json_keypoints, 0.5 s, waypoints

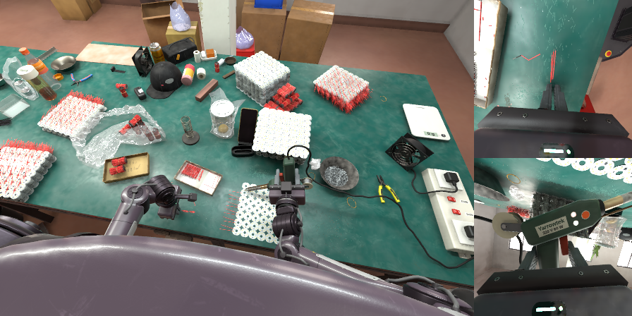R 506 -86 895, 97 3 -23, -9 96 -26, 54. L 330 297 762, 0 1 -100, -100 -9 0, 5. Base. Head 12 58. Camera 121 15 1567, 52 11 -85, 21 -98 0
{"right": {"points": [389.7, -89.4, 922.7, 509.7, -121.6, 904.7, 503.0, -50.3, 885.3]}, "left": {"points": [329.2, 296.6, 882.1, 317.2, 296.2, 762.1, 341.8, 298.6, 762.1]}, "base": [0.0, 0.0, 0.000], "head": [0.210, 1.011]}

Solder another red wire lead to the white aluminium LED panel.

{"right": {"points": [389.7, -89.3, 923.2, 509.4, -117.0, 904.0, 503.5, -54.7, 887.0]}, "left": {"points": [331.9, 266.5, 879.4, 318.6, 265.5, 759.3, 345.9, 268.1, 759.4]}, "base": [0.0, -0.1, 0.000], "head": [0.208, 1.010]}
